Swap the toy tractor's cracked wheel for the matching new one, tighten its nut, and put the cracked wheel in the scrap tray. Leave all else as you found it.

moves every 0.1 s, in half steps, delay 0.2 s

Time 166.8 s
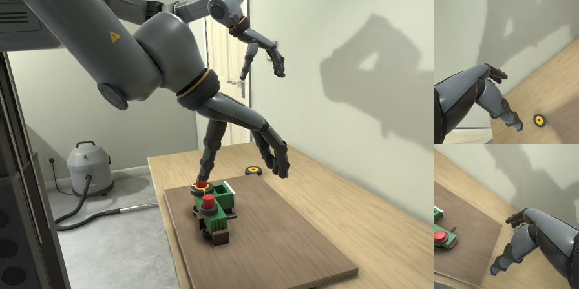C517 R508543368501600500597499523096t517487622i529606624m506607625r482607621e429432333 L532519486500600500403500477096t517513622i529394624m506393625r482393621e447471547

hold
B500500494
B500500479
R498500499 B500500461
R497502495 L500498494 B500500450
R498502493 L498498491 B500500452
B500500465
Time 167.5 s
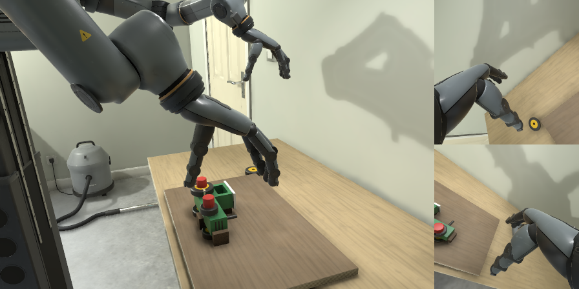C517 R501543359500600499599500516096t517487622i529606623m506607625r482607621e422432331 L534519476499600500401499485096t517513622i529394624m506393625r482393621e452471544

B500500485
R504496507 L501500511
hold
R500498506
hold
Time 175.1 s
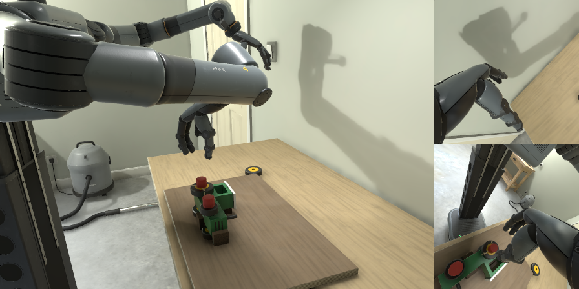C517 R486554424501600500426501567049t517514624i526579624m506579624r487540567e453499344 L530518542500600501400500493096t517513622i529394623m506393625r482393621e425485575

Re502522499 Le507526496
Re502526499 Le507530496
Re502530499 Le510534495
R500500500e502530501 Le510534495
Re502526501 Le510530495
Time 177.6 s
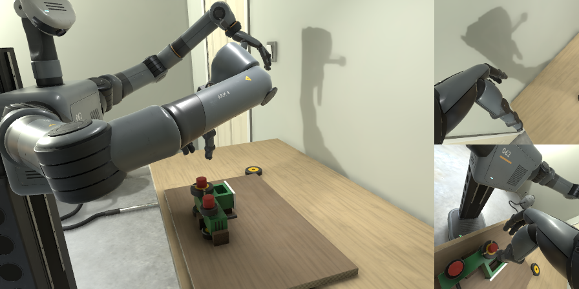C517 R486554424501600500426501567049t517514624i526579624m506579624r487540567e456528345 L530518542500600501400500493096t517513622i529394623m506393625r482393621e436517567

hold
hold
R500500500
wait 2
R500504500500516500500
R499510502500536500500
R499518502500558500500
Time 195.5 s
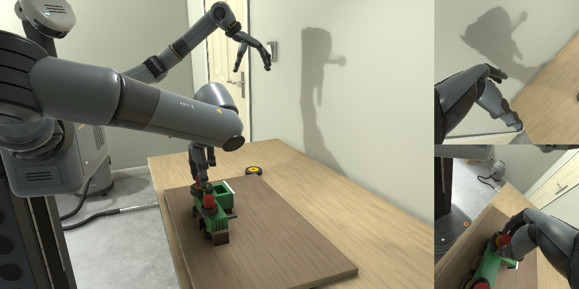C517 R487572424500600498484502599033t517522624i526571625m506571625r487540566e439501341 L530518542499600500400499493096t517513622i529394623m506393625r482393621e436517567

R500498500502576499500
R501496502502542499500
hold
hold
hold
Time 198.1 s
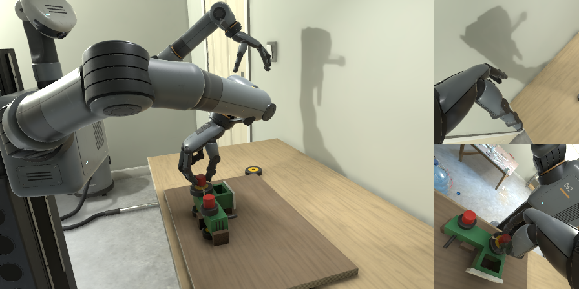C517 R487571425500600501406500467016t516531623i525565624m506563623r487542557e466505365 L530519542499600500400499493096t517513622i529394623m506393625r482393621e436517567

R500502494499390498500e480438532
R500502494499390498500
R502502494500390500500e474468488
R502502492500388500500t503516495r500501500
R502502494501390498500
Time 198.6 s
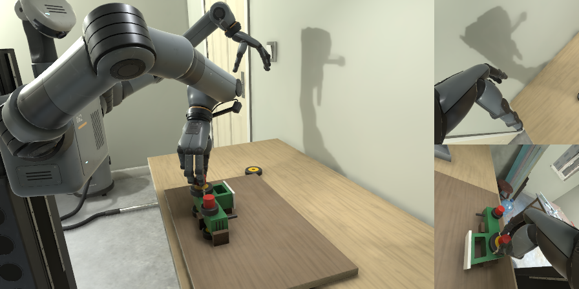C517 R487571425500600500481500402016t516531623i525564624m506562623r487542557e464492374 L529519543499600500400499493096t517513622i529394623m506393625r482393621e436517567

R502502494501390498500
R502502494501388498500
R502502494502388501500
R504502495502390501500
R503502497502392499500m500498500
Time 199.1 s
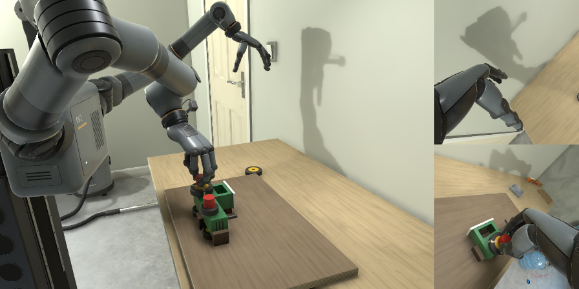C517 R486571425500600499575499434016t517530623i525564624m506562623r486543557e453489361 L529518542499600500400499493096t517513622i529394623m506393625r482393621e436517567

R501502496502396499500
R501502498502402499500
R502502499502410501500 L502500501
R502502499502424501500
R502502499504456499500t500515495m500496498
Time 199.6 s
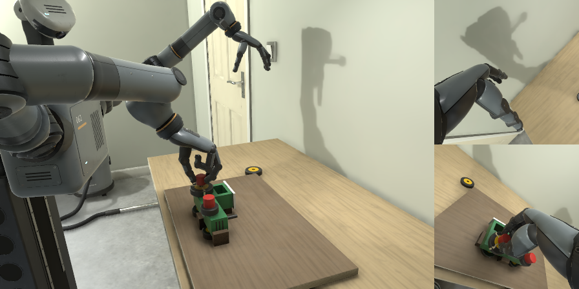C517 R486571424500600498596500527016t518531623i525565624m506562624r486543557e431501337 L529518542499600500400499493096t517513622i529394623m506393625r482393621e436517567

R502502501504484499500
R502502501
hold
Rt500510497i500494498m500498499
R502500501t500503500i500498500m500499500
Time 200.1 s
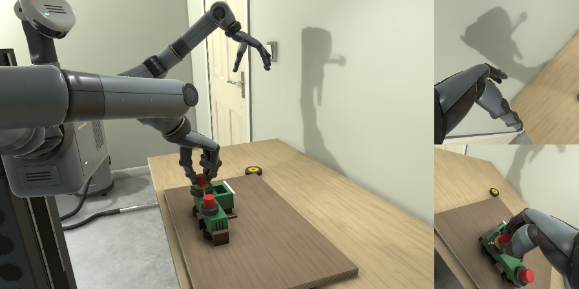C517 R487571424501600499580500560016t518531623i525565624m506562623r486543557e426505333 L529518542499600500400499493096t517513622i529394623m506393625r482393621e436517567

R502500499502504501500t500499500i500501500m500501500
R502500501502512501500t500499500i500501500m500501500
R500500500500524500500t500499500i500502500m500502500e507486506 L501500498
R498500499500548500500t500498500i500502500m500503500
R500500500500572500500t500495500i500505500m500506501r500499502
R501498502499590498500t500495500r500498506
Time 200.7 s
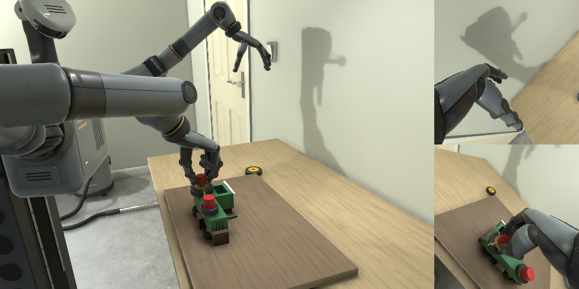C517 R487571424500600499585500552021t517528623i525567625m506564623r486543557e426504334 L530518542499600500400499493096t517513622i529394623m506393625r482393621e436517567

R501498502499602498500i500502500m500504501r500497507
R501498502499610498500t500498500r500499506
R502498501498612499500r500500504e593462601
R500500500498612499500m500501500
R498500499498612499500r500500502 L500500500
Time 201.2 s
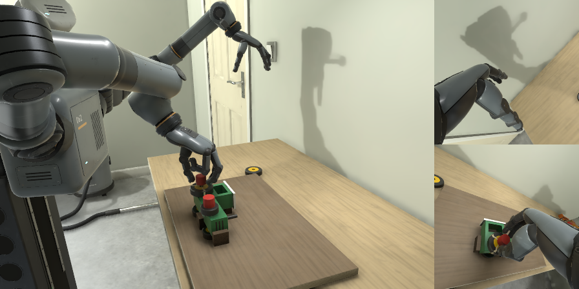C517 R487571424500600500596500471031t517523623i526572625m506570625r487540564e444494348 L530518542499600500400499493096t517513622i529394623m506393625r482393621e436517567

R498500501500610500500e555502577
R499502502500612500500e541502564
R500502500499612502500e528498554
R500500500499610502500e517496541
R500498500500610500500
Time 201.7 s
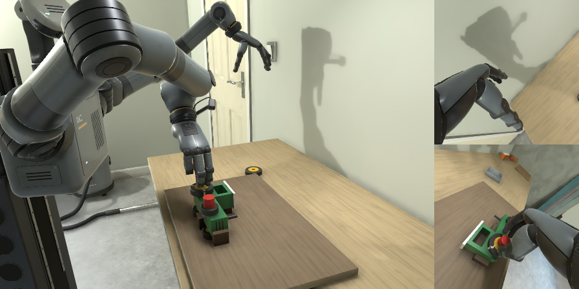C517 R487571424501600500522500402032t517523623i526571625m506571625r487541567e461491370 L530518542499600500400499493096t517513622i529394623m506393625r482393621e436517567

R500500500500612500500
R500502500500610500500e505522483
R501502498502610501500
R500500500502610501500
R498500499502610501500
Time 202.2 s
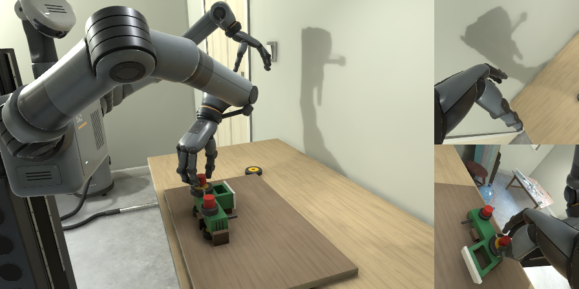C517 R487571424501600499427500432032t517523623i526571625m506571625r487541567e464494374 L530518542499600500400499493096t517513622i529394623m506393625r482393621e436517567

R498500499502610499500
R498500499502610499500
R500500500502612499500
R500500500502612501500e434502428
R498500499502610501500
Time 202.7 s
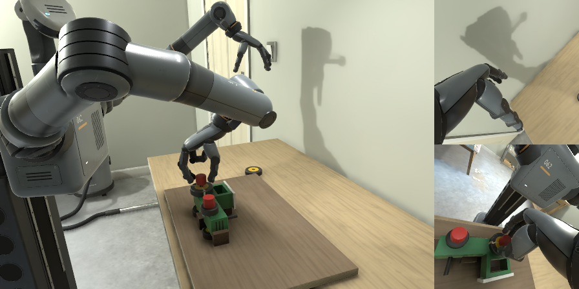C517 R487570424501600499404501529032t517523623i526571625m506571625r487541567e458499359 L530518542499600500400499493096t517513622i529394623m506393625r482393621e436517567

R498500499502610499500
R498500499501612496500
R500498500501612496500e414522444
R499498502502604499500
R499498502502594499500e442518470
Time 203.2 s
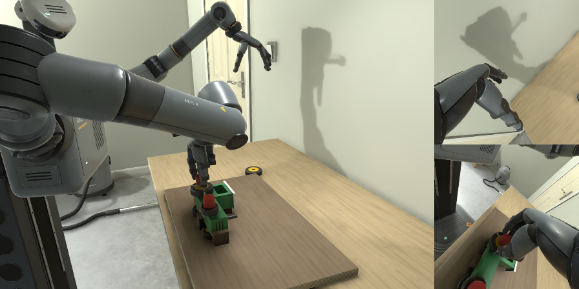C517 R487571424500600498477502597032t517523623i526571625m506571625r487541567e438500341 L530518542499600500400499493096t517513622i529394623m506393625r482393621e436517567

R499498502502572499500
R499498502502536499500
hold
hold
R500500500500500500500
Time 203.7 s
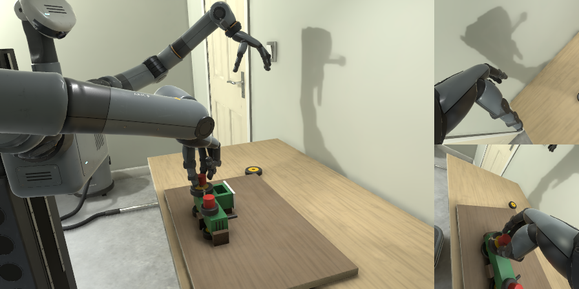C517 R487571424501600500547500588032t517523623i526571625m506571625r487541567e425504334 L530518542499600500400499493096t517513622i529394623m506393625r482393621e436517567

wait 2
Rt499505500i500495500m500495500
Rt499510500i499490500m500489500
R500500500500498500500t500506500i499493500m500494500
Rt501505499i500498499m500498499r500500499
R500500500500492500500t501511497i500496498m500498498r500500497
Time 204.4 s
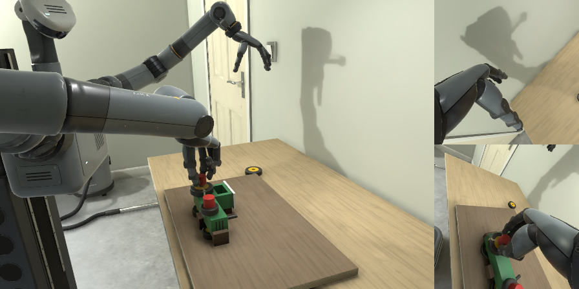C517 R487571424501600500547500588023t517527624i525567625m506566625r487541567e425504334 L530518542499600500400499493096t517513622i529394623m506393625r482393621e436517567

R500500500500482500500t502517495i499493498m500494497
R500500500498454499500i499492498r500500497e522508502
R500500500498424501500t501516495i499490498m500493498r500500497
R500500500499406502500i499489497r500500497
R500500500502396501500r500500497
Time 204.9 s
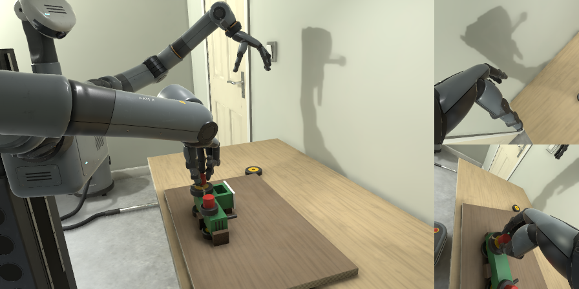C517 R487571424501600499531500595017t517531623i525566625m506563624r487541564e428505334 L530518542499600500400499493096t517513622i529394623m506393625r482393621e436517567

R500500500502390501500t502516495r500500497
R500500500500390500500
R499500498498390499500r500501498
R499500498498390499500
R499500498500390500500e565496571
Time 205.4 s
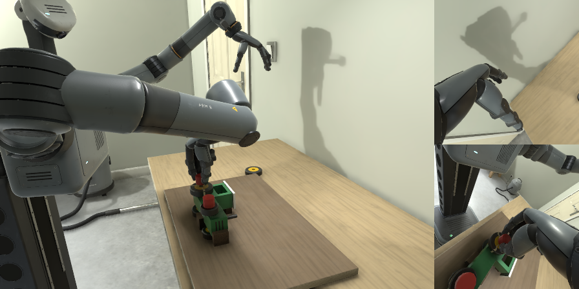C517 R487570424501600500439500579016t516531623i525565625m506563624r487541559e448506344 L530518542499600500400499493096t517513622i529394623m506393625r482393621e436517567

R499500498500390500500m500493497r500501499
R499500498498388499500e542484569
R499500498498390499500
R499500496498390499500
R499500496498390499500e507462548
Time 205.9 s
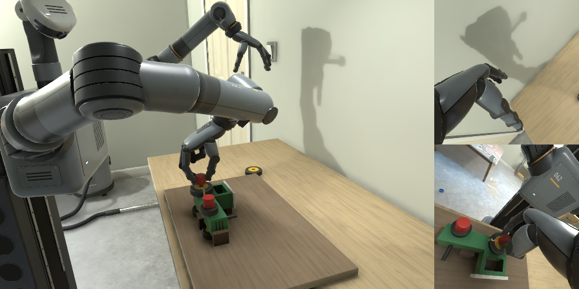C517 R487570425501600501401501487016t515531623i525565625m506562624r487542557e464505362 L530519542499600500400499493096t517513622i529394623m506393625r482393621e436517567

R499500496498390499500e487428550
R499500496500390500500e480434534
R499500496500390500500t504518495i499492498m500495498
R502500494500390500500
R502500494502390501500e467476470
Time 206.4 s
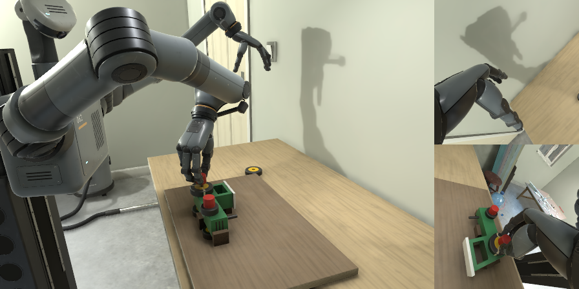C517 R487570425500600500462500408016t515530623i525564624m506562623r486542557e464493374 L530519543499600500400499493096t517513622i529394623m506393625r482393621e436517567

R499502496502390501500
R499502496500390500500
R501502496502390501500
R501502496502390501500
R499502496502390499500
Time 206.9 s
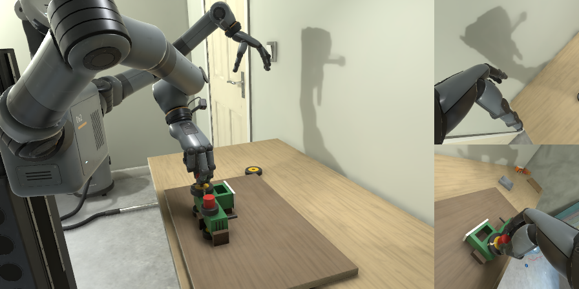C517 R487570424500600499560499420016t517529623i525564625m506561623r486542557e456488365 L529518542499600500400499493096t517513622i529394623m506393625r482393621e436517567

R499502498502392501500
R499502498502396501500
R500500500504402501500 L500500500
R500500500504410501500
R500500500504424501500
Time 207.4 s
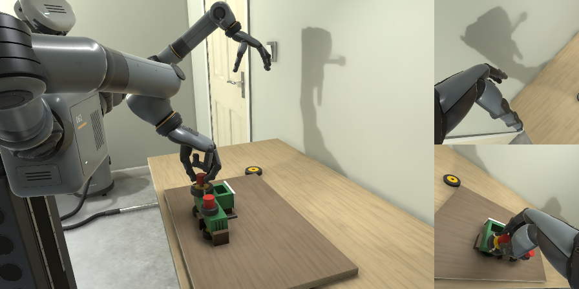C517 R487570424500600498600500509016t517530623i525565625m506561623r486542557e435498340 L530518542499600500400499493096t517513622i529394623m506393625r482393621e436517567

R499496502504458499500t502516495i499489497
R499492502504486499500
R499486502
R500482500 L501500498
R500488500 L501500498
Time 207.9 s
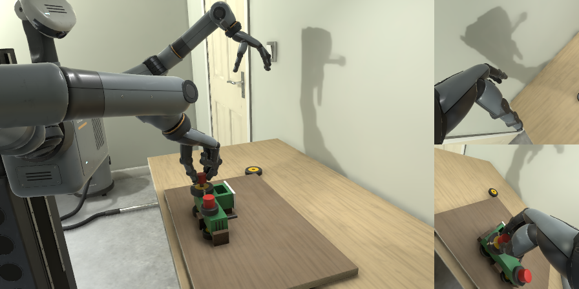C517 R487569424501600499580500559016t517531623i525565625m506562624r486542557e425505333 L530518542499600500400499493096t517513622i529394623m506393625r482393621e436517567

hold
hold
R492490519500508500500
R486480540500516500500e533470522
R478488568500526500500e565450548
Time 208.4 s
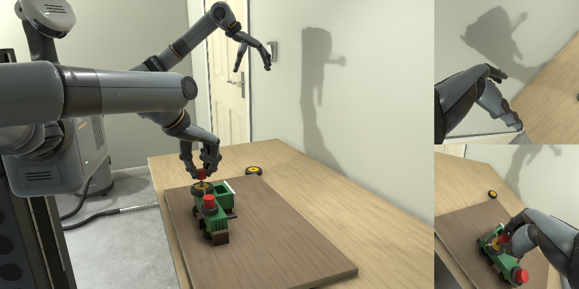C517 R487567424501600499580499559016t517531623i525565625m506562624r486542557e424505333 L530518542499600500400499493096t517513622i529394623m506393625r482393621e436517567

R471504592500534500500e596436578
R472526596500536500500t501516494e607438604
R475548584500532500500e601452617
R482574553500520500500e584484596
R492592521e565512563
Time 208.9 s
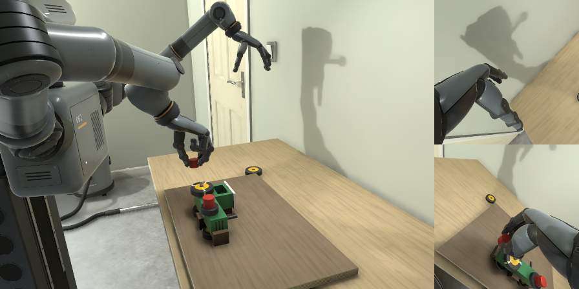C517 R481567443500600499593500538016t517531623i525565625m506562624r486542557e444492349 L530518542499600500400499493096t517513622i529394623m506393625r482393621e436517567

R496586501502502499500
R497566497
R498546499
R500530500
R500516500
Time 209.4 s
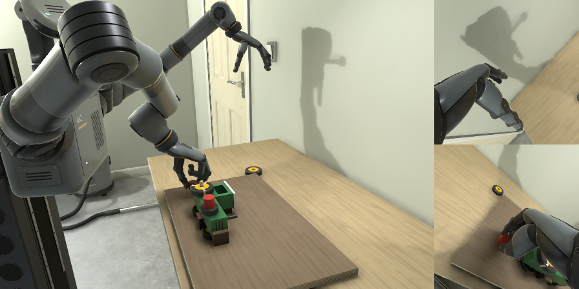C517 R478588450501600500596499529016t516531623i525565625m506562624r486542557e460493367 L530518542499600500400499493096t517513622i529394623m506393625r482393621e436517567

hold
hold
Rt501508498i500495498m500497499
R498502499499502502500t500499500i500499500m500499500
Ri500501500m500501500
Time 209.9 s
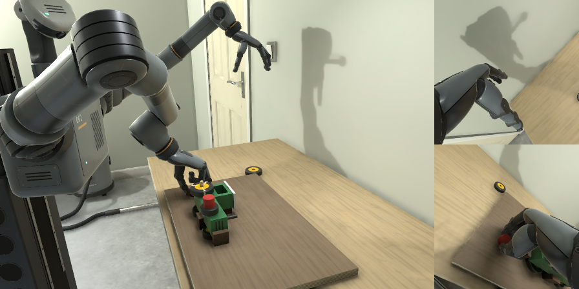C517 R479592450501600500596499529016t516531623i525565625m506562623r486542557e462495368 L530518542499600500400499493096t517513622i529394623m506393625r482393621e436517567

Rt500499500i500502500m500502500
R501496498500502500500t500499500i500502500m500503500
R500488500t500498500i500503500m500503500
R500464500t500492500i501508500m500509500r500499504
R500438500t501486501i501512500m500514501r500499505
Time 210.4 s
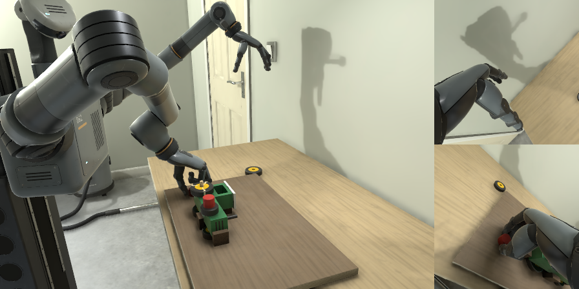C517 R478592450500600500596500527021t516528623i525567625m506564624r486542557e462495368 L530518542499600500400499493096t517513622i529394623m506393625r482393621e436517567

R501410498t501482501i501515500m500518501r500499505
R503394488500502500500t501481501i502516500m500518501r500499505e440466455
R514408458500516500500t500487500i501512500m500513500r500499504e433480443
R525436424500534500500r500499503e434500435
R531472401499546502500r500500502e441516437
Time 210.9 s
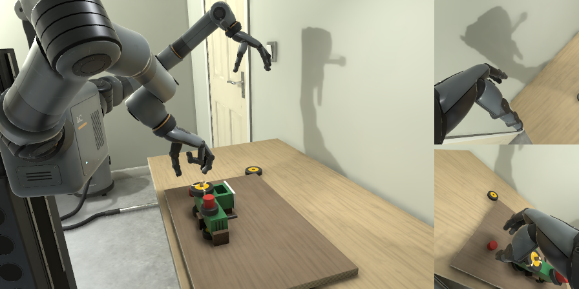C517 R479573449501600500596499526059t517509624i527585625m506585625r487541563e452489360 L530518542499600500400499493096t517513622i529394623m506393625r482393621e436517567

R535498396499550502500m500501500
R527520422498536499500t500499500
R515534456498522499500
R506526481
hold
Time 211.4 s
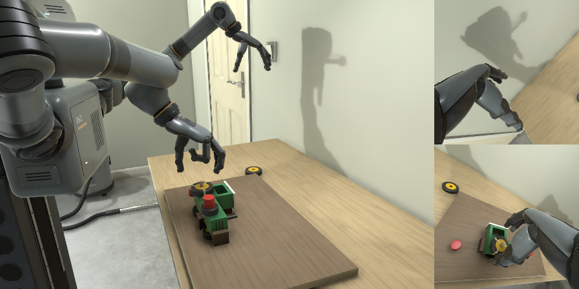C517 R486566426500600500600500491073t516502624i528591625m506592625r487540567e439492345 L530518542499600500400499493096t517513622i529394623m506393625r482393621e436517567

hold
hold
R500514500t500503500i500497500m500495500
R499528502
R499534502i500496500m500495500
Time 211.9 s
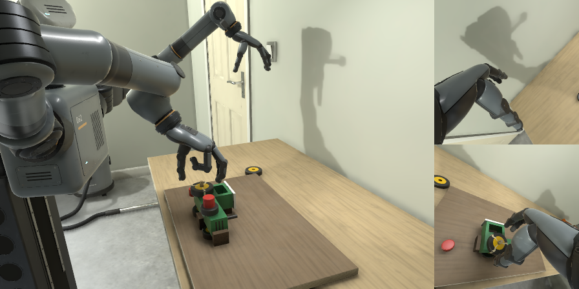C517 R487569424500600500599499487074t516501624i528591625m506592625r487540567e439493345 L530518542499600500400499493096t517513622i529394623m506393625r482393621e436517567

R500530500t500503500i500496500m500495500
R500522500i500496500m500495500
R500512500t500503500i500496500m500495500
R500506500t500503500i500496500m500495500
Rt500503500i500496500m500495500
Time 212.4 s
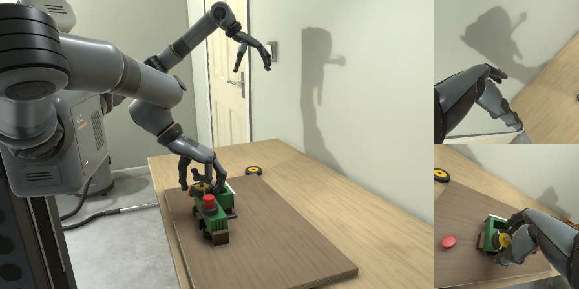C517 R487577424500600500599500487063t517506624i527586625m506584625r487540567e443495347 L530518542499600500400499493096t517513622i529394623m506393625r482393621e436517567

Rt500503500i500496500m500495500
Rt500503500i500495500m500500499
Rt500504500i500495500m500501500
Rt500501500i500499500m500498500
Rt501507499i500496499m500494499r500500498
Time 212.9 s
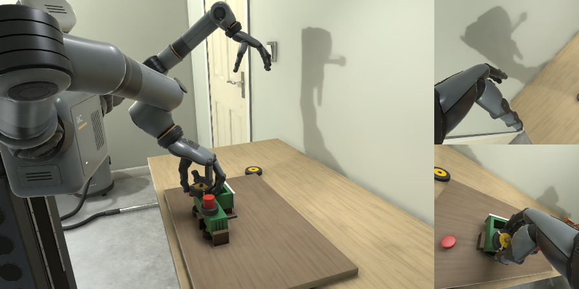C517 R487578424500600500599499487053t517509624i527580625m506579624r487540567e443495347 L530518542499600500400499493096t517513622i529394623m506393625r482393621e436517567

Rt501513499i499493499m500492498r500500497
R500496500t501515499i499492499m500492498r500500497
R498490499t501516498i499490499m500491498r500500497
R498480499t501516498r500500497
R500474500r500500497
R500464500r500500497e482488497
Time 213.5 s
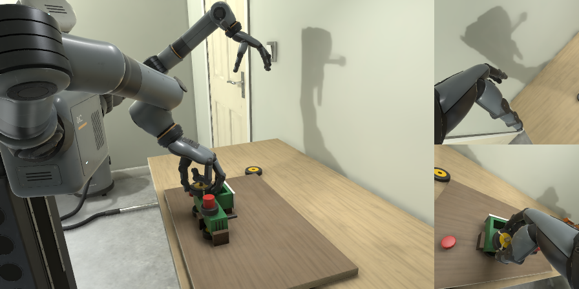C517 R487577424501600500599499487050t517511624i526579625m506577624r487540563e443495347 L530518542499600500400499493096t517513622i529394623m506393625r482393621e436517567

R499458502
R499456502r500501497
R500460500
R501468498
R500478500r500501499
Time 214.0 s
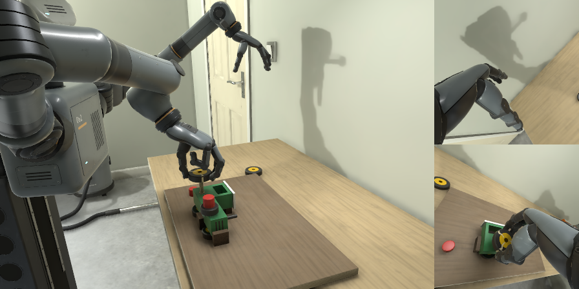C517 R487567424501600500599499487050t517511623i526578625m506577624r487541559e438493345 L530518542499600500400499493096t517513622i529394623m506393625r482393621e436517567

R500490500
R500496500
hold
hold
R519502478500504500500
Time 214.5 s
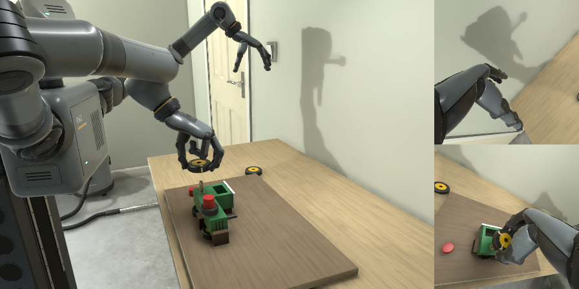C517 R487562424500600500599499487050t517511623i526578625m506577624r486542557e436492344 L530518542499600500400499493096t517513622i529394623m506393625r482393621e436517567

R543504454500506500500
R562506433500506500500
R574506420500508500500
R579506415500510500500
R581508416501508498500
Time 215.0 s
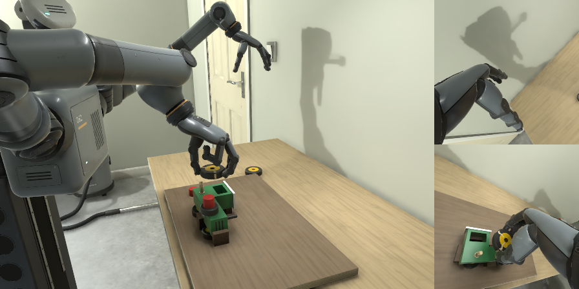C517 R497563414500600500599500483050t517511623i526578625m506577624r486542557e433496340 L530518542499600500400499493096t517513622i529394623m506393625r482393621e436517567

R581510416501508498500e492512491
R579514415500510500500e502506499
R579516415499510498500e510506501
R581518416499508498500e516508503
R579520415501508498500e523508507
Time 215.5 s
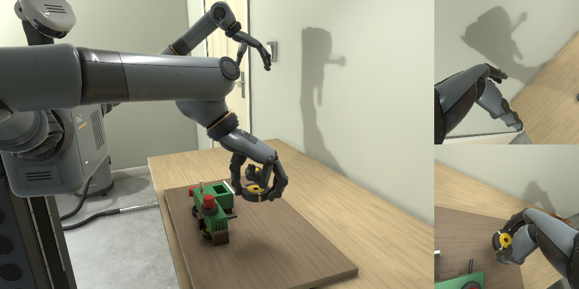C517 R519566390500600500597500474050t517511623i526578625m506577624r486542557e430501336 L530518542499600500400499493096t517513622i529394623m506393625r482393621e436517567

R579522417501510498500e530508511
R581522417501510498500e537508515
R581522417500508500500
R581522417499508498500
R579524417499510498500
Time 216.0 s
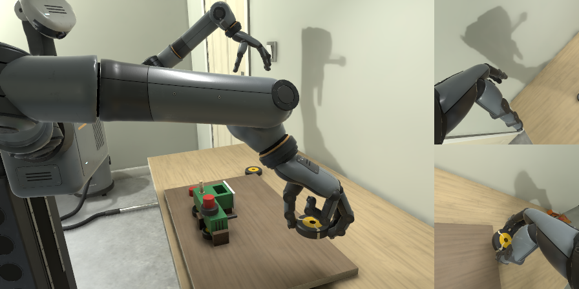C517 R541571367500600500594500466050t517511623i526578625m506576624r486542557e437503339 L530518542499600500400499493096t517513622i529394623m506393625r482393621e436517567

R581524417501510498500
R581522417501508498500
R580522419499508498500
R577522423499508498500
R564518440501508498500
